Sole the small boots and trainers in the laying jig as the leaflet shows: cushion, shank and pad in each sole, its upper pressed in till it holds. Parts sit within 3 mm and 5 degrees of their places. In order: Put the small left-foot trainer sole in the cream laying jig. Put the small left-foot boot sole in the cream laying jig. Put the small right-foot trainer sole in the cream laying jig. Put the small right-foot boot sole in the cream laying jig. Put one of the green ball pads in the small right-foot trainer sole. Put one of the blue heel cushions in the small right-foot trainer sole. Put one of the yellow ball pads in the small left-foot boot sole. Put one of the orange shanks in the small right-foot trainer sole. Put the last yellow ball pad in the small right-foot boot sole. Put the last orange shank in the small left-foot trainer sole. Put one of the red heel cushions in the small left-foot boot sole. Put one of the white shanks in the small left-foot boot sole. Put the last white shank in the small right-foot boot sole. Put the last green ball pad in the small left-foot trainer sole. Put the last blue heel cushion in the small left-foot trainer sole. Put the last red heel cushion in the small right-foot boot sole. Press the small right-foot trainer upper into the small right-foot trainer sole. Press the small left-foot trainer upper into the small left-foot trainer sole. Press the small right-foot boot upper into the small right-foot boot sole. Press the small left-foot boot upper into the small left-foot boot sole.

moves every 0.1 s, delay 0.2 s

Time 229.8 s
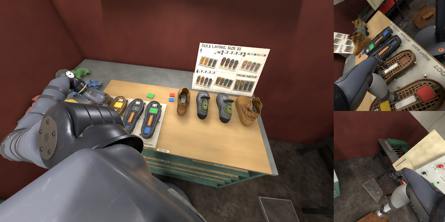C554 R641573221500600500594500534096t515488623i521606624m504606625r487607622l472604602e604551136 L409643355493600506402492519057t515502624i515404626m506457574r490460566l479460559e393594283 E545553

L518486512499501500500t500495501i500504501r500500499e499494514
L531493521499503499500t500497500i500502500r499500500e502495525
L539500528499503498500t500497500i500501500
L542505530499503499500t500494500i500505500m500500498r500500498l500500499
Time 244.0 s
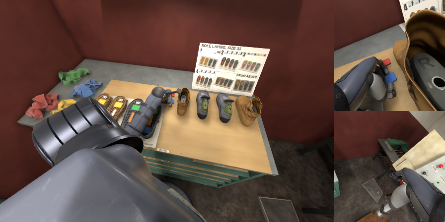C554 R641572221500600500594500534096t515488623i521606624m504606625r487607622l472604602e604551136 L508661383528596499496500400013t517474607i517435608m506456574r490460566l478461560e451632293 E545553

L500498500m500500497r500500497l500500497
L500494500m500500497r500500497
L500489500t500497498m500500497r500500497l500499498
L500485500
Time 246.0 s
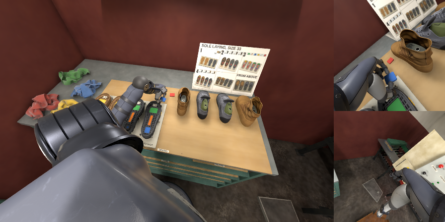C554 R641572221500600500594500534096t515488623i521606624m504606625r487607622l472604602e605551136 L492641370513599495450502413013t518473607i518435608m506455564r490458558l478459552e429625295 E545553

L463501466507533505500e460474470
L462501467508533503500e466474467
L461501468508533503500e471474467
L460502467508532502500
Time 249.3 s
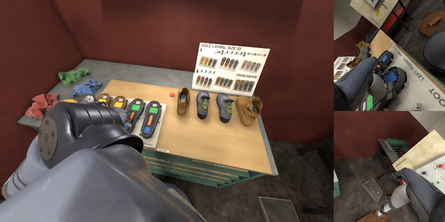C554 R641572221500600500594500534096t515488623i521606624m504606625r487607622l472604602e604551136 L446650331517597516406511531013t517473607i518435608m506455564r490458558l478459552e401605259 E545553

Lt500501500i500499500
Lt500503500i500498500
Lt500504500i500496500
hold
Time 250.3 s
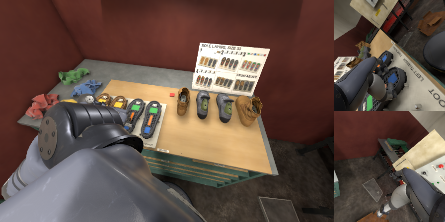C554 R641572221500600500594500534096t515488623i521606624m504606625r487607622l472604602e604551136 L446650331517597516406511531018t517476607i518431609m506455564r490458558l478459552e401605259 E545553

L500492500i499500499m500501506r500502503
Lm500501507r500502504l501503503
Lm500500506r500501503l500501503
L500500500m500500504l500500503
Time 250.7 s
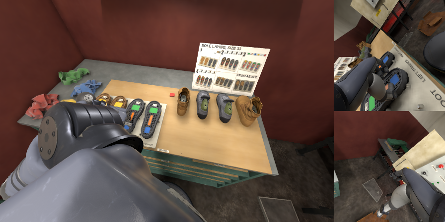C554 R641572221500600500594500534096t515488623i521606624m504606625r487607622l472604602e604551136 L446647331517597516406511531018t517476607i518431608m506456567r490458559l478459554e400605259 E545553

Lr500500502l500500503
L500498500r500500502
L501489501m500500501r500500502
L504482504499497501500r500500502l501500501
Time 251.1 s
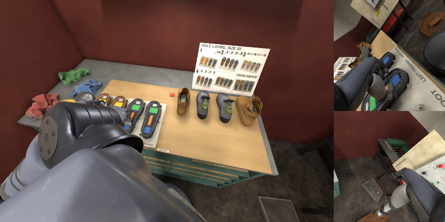C554 R641572221500600500594500534096t515488623i521606624m504606625r487607622l472604602e604551136 L446647331517597516406511531017t517475607i517431608m506457573r490460563l478460557e400605259 E545553

L515484516497488502500r500500502
L528490530495479502500t500501500i500499500l501500501
L535497538493473502500
L537502541492470502500t500502500i500499500
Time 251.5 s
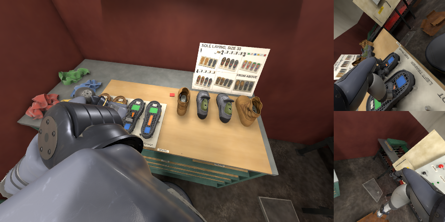C554 R641572221500600500594500534096t515488623i521606624m504606625r487607622l472604602e604551137 L449641334514598515403510523017t517475607i517431608m506457574r490460565l479461559e400604262 E545553

L537503541492469501500
L537503540493470500500i500499500
L537503540493470498500e525518534
L537503541493469497500t500501500i500499500e531520534
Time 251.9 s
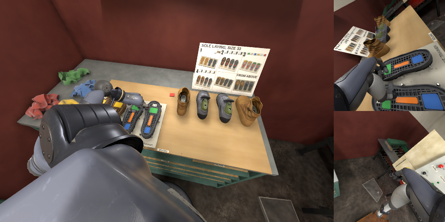C554 R641572220500600500594500534096t515488623i521606624m504606625r487607622l472604602e604551136 L465641351506600507403507479019t517477607i517430608m506457574r490460566l479461560e404610277 E545553

L537504540493469497500e535519532
L537505539493469497500t500501500i500499500e540519530
L537506540494469495500
L537506540495469494500t500501500i500499500
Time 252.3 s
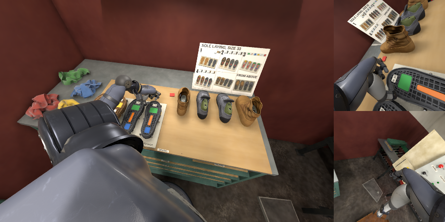C554 R641572221500600500594500534096t515488623i521606624m504606625r487607622l472604602e604551136 L481643369508600498423505437020t517478607i517428608m506457574r490460566l479461560e417618293 E545553

L537506539495470494500
L536507538496470494500t500501500i500499500
L533512535497472494500
L529517529498477494500
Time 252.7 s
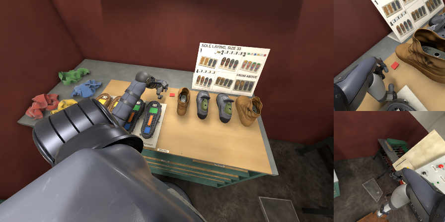C554 R641572221500600500594500534096t515488623i521606624m504606625r487607622l472604602e604551136 L500645389520598494465502406022t517479607i517427608m506457574r490460566l479461560e444626306 E545553

L518520516499486497500
L506521504
L500514500
hold
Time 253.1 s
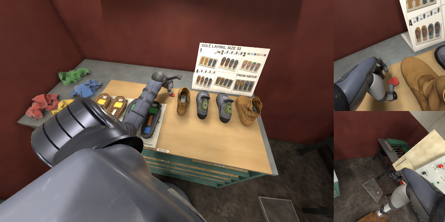C554 R641572220500600500594500534096t515488623i521606624m504606625r487607622l472604602e604551136 L510652399527596498493500400022t517479607i517427608m506457574r490460566l479461560e456628308 E545553

hold
hold
L500505499500499500500
L499510500
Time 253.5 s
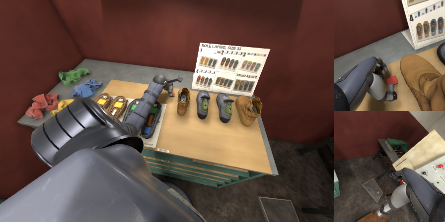C554 R641572221500600500594500534096t515488623i521606624m504606625r487607622l472604602e604551136 L510655399527596498493500400022t517479607i517427608m506457574r490460566l479461560e456628307 E545553

L499512500
L499511500
L499511500
L500508500
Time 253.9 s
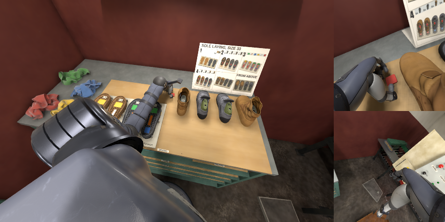C554 R641572221500600500594500534096t515488623i521606624m504606625r487607622l472604602e604551136 L510659399527596498494500400022t517479607i517427608m506457574r490460566l479461560e457628306 E545553

L500504500
hold
L500500500
Lt500495500i500504500
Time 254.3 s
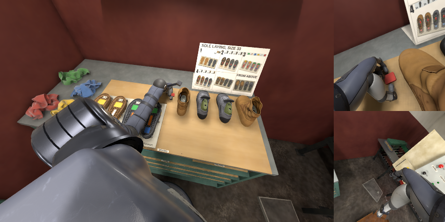C554 R641572221500600500594500534096t515488623i521606624m504606625r487607622l472604602e604551136 L510662399527596498494500400022t517479607i517427608m506457574r490460566l479461560e457629306 E545553

Li500505500
Li500505500
Li500505500
Lt500499500i500505500
Lt501498500i501505500
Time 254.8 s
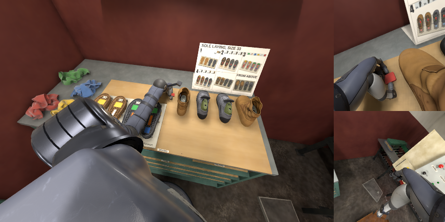C554 R641572221500600500594500534096t515488623i521606624m504606625r487607622l472604602e604551136 L510662399527596498494500400016t517475607i517431608m506457574r490460566l479461560e457629306 E545553

Li500501500
Lt500499499i500502499m500500499r500500499
Lt500498498i501503498m500500497r500500497l500500497
Li501504498
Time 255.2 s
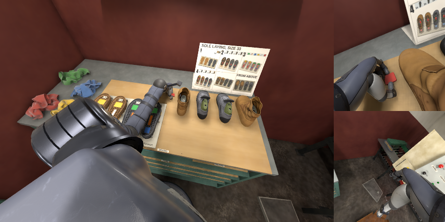C554 R641572221500600500594500534096t515488623i521606624m504606625r487607622l472604602e604551136 L510661399527596498494500400013t518474607i518435608m506457574r490460566l479461560e457629306 E545553

Lt500496498i501505498m500500497r500500497
L500496500t500496499m500500497r500500497l501500498
L500491500m500500497l501499498
L500487500m500500497r500500497l501499498
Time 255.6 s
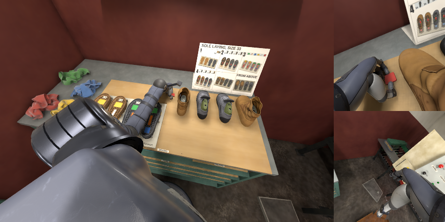C554 R641572221500600500594500534096t515488623i521606624m504606625r487607622l472604602e604551136 L510661399527596498494500400012t518473607i518435608m506456571r490460562l479461557e457629306 E545553

L500485500m500500497l500500498
L499485500
L499487500m500499498r500499498l500499498
L500493500
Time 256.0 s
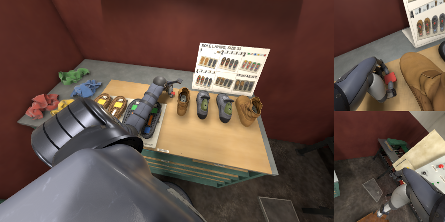C554 R641572221500600500594500534096t515488623i521606624m504606625r487607622l472604602e604551136 L510656399527596498494500400012t518473607i518435608m506456567r490460560l479460554e457628307 E545553

hold
L500500500m500500499r500499499
hold
L500498500
L499490499500501500500
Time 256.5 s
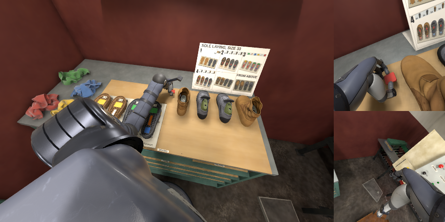C554 R641572221500600500594500534096t515488623i521606624m504606625r487607622l472604602e604551136 L510653399527596498494500400013t518473607i518435608m506455565r490459558l479459552e456628307 E545553

L496480497500502500500
L485476491501508502500
L472478483501515505500
L462487476502520506500
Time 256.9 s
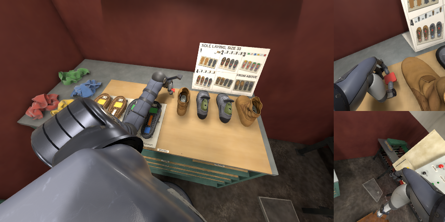C554 R641572221500600500594500534096t515488623i521606624m504606625r487607622l472604602e604551136 L509648398527596498492500400013t518473607i518435608m506456564r490458557l479459552e455627308 E545553

L458496472502524506500
L456500470503525506500
L456501470504524506500
L456501469504524505500e457487472
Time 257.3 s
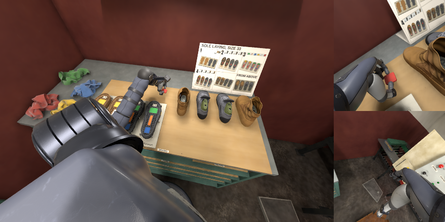C554 R641572221500600500594500534096t515488623i521606624m504606625r487607622l472604602e604551136 L494642388518598495464502407013t518473607i518435608m506456564r490458557l479459552e437624305 E545553

L456500468504525505500e461485470
L455500468505525505500e464484469
L455500469505524504500
L455500469506524503500
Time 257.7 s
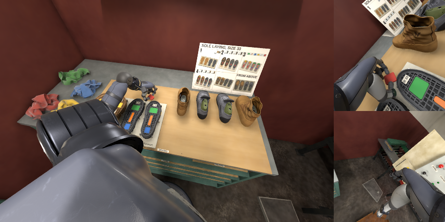C554 R641572221500600500594500534096t515488623i521606624m504606625r487607622l472604602e604551136 L474643375508600497433503426013t518473607i518435608m506456564r490458557l479459552e417618293 E545553

L455500468506524503500
L456500468506524503500
L456500468507524502500
L455501468506524501500
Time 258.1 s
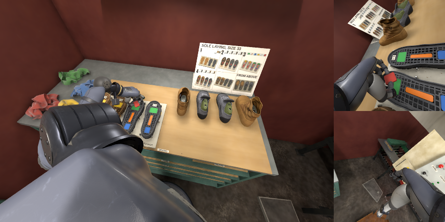C554 R641572221500600500594500534096t515488623i521606624m504606625r487607622l472604602e604551136 L454642361503600505410505456013t518473607i518435608m506456564r490458557l479459552e405611278 E545553

L455501469506524500500
L455500469507524500500
L457501470506523499500
L464503476504519499500
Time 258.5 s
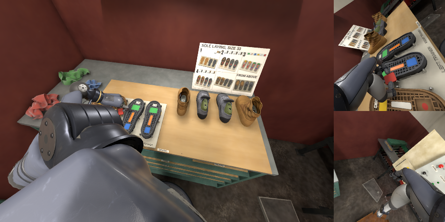C554 R641572221500600500594500534096t515488623i521606624m504606625r487607622l472604602e604551136 L435642348505599515401506492013t518473607i518435608m506456564r490458557l479459552e399604265 E545553

L473506483503514499500
L485511491502508500500
L495513498
L499509500
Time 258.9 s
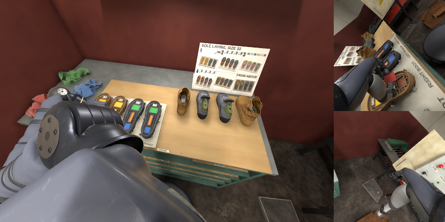C554 R641572221500600500594500534096t515488623i521606624m504606625r487607622l472604602e604551137 L419643338512597521403507521013t518473607i518435608m506456564r490458557l479459552e397600259 E545553

hold
hold
hold
L500502501498499501500
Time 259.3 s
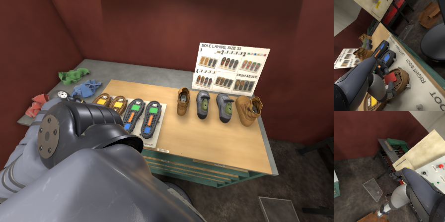C554 R641572221500600500594500534096t515488623i521606624m504606625r487607622l472604602e604551136 L418646337512597522403507524013t518473607i518435608m506456564r490458557l479459552e397600259 E545553

L501505501497499501500
L501505501498499501500
L500504500
hold
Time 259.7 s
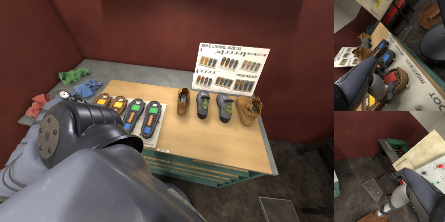C554 R641572221500600500594500534096t515488623i521606624m504606625r487607622l472604602e604551136 L418648337510598519403506522013t518473607i518435608m506456564r490458557l479459552e397600260 E545553

hold
hold
hold
L500501501500501500500
L501502501
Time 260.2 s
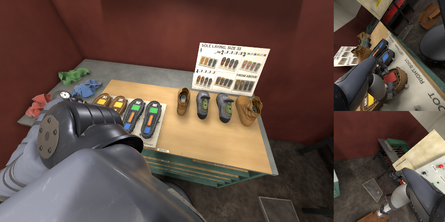C554 R641572221500600500594500534096t515488623i521606624m504606625r487607622l472604602e604551136 L418648337510598519403506522013t518473607i518435608m506456564r490458557l479459552e397601260 E545553

L500502501
L498502501
hold
L499501500
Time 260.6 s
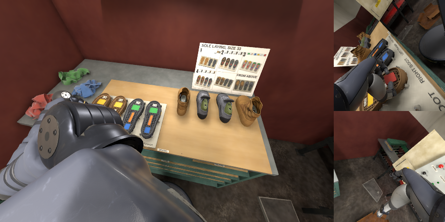C554 R641572221500600500594500534096t515488623i521606624m504606625r487607622l472604602e604551136 L418649337510598519403506523013t518473607i518435608m506456564r490458557l479459552e397601260 E545553

Lt499496498
L500500499
hold
Lt499497498i500504499
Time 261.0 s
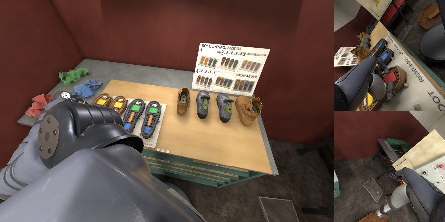C554 R641572221500600500594500534096t515488623i521606624m504606625r487607622l472604602e604551136 L418650337510598519403506523013t517473607i518435608m506456564r490458557l479459552e397601260 E545553

Lt500499500i500501500
Lt500501500i500499500
Lt500503500i500498499
Lt500504500i500497500
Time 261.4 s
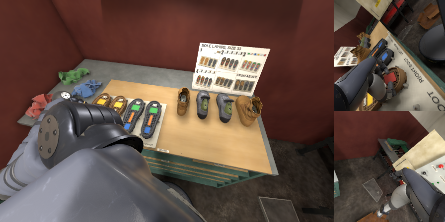C554 R641572221500600500594500534096t515488623i521606624m504606625r487607622l472604602e604551136 L418650337510598519403506523013t517473607i517435608m506456564r490458557l479459552e397601260 E545553

Lt500502500i499497500m500501504r500500503l500502502
Lm500500506r500501504l501502503
L500498500i500499500m500500506r500501503l500501505
L500496500m500500505r500502504l500500504
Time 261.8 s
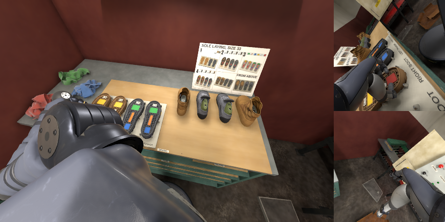C554 R641572221500600500594500534096t515488623i521606624m504606625r487607622l472604602e604551136 L418650337510598519403506523017t517476607i517432608m506456567r490458559l479460553e397601260 E545553

L501493500t500499499m500500504l500500503
L501492500r500501503
Ll500500502
Lr500500502
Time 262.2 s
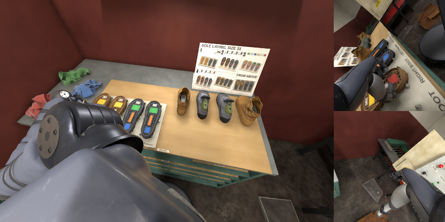C554 R641572221500600500594500534096t515488623i521606624m504606625r487607622l472604602e604551136 L418647337510598519403506523017t517476606i517431608m506456574r490461564l479461558e397600260 E545553

Lr500499501
Lr500499501
L500498500t500501500i500499499
L499491500499500501500
L496485502499500503500t499504500i499496500
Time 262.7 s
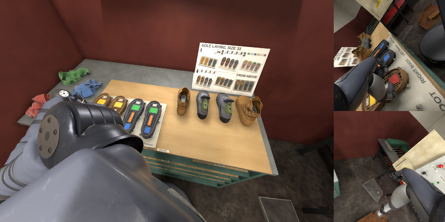C554 R641572221500600500594500534096t515488623i521606624m504606625r487607622l472604602e604551136 L418647337510598519403506523017t517475606i517431608m506456574r490460566l478461560e397600260 E545553

L489487511499499512500t498511504i498488505
L483493519499499520500t499505503i499494504e492490520
L482498520499499520500t499508504i499492505e495494521
L485502516499498516500e498498517
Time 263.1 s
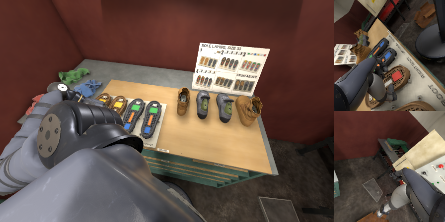C554 R641572221500600500594500534096t515488623i521606624m504606625r487607622l472604602e604551137 L413642342493598517403489522030t516484609i516422611m506456574r490460566l478461560e393596265 E545553

L491506508499499510500t499508510i499490512e500502509
L497508502t500514514i500486512
L499506498t499512511
L499503496t501508504
